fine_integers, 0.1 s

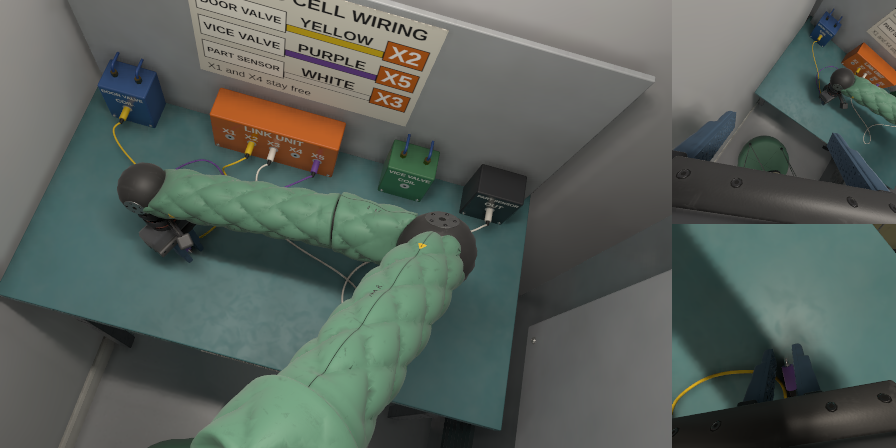R 510 -373 24, -34 -14 -93, -38 93 0, 21. L 466 -29 528, 36 -24 -90, -36 -93 11, 110. Camera 132 -349 1106, 25 -27 -93, -49 -87 12
50962,-37306,2416,5353,-27237,996,2061,46557,-2928,52811,28532,-4983,6012,11000

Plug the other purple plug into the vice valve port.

51130,-37232,1632,5349,-27236,1004,2061,46619,-2901,52784,28537,-4965,6003,11000
